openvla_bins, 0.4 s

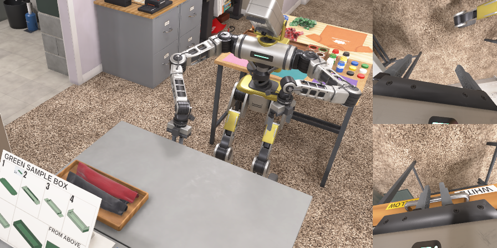R -47 108 1869, -14 87 47, 87 33 -36, 24. L 425 0 1763, -5 80 59, 83 -30 47, 110. Base. Camera 1952, 5 -80 -59

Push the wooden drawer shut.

129 127 130 128 128 128 55 128 128 128 128 128 128 254 128 128 128
